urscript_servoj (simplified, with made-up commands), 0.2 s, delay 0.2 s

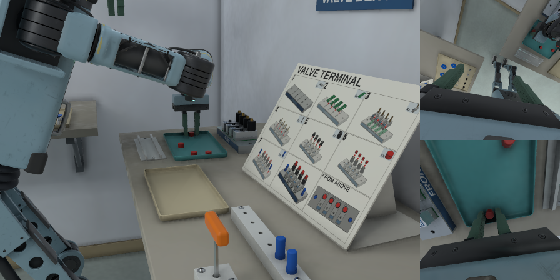R joints 92 4 -84 77 -111 89 -5, 488 35 20, 0 0 -100, -97 22 0, 25. L joints 10 127 45 121 -45 92 -129, 330 279 391, 0 0 -100, 0 -100 0, 110. Torso joints 444. Base. Camera -52 -1196 381, 42 86 -28, 90 -44 -1
right: servoj([1.5978, 0.0762, -1.4746, 1.3421, -1.9346, 1.5520, -0.0929])
right: rq_move(198)
left: servoj([0.1679, 2.2235, 0.7809, 2.1121, -0.7815, 1.5999, -2.2528])
left: rq_move(0)
set_torso([0.444])
set_base([0.000, 0.000, 0.0000])

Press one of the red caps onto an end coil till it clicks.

right: servoj([1.6082, 0.0800, -1.4679, 1.3551, -1.9258, 1.5646, -0.0869])
right: rq_move(234)
set_base([0.000, 0.000, 0.0001])
